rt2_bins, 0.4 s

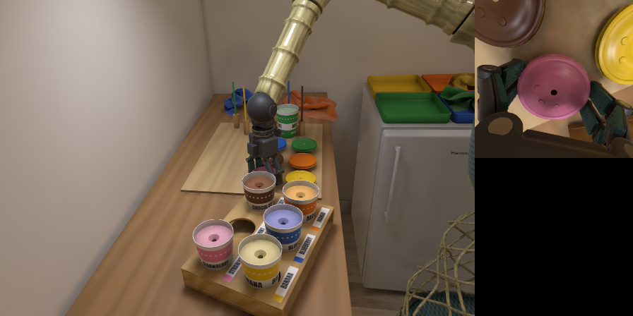R 724 -69 831, 0 0 -100, -70 71 0, 93. Camera 555 854 1438, 23 -84 -49, -97 -22 -8

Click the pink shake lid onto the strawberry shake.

0 127 127 168 128 128 128 66
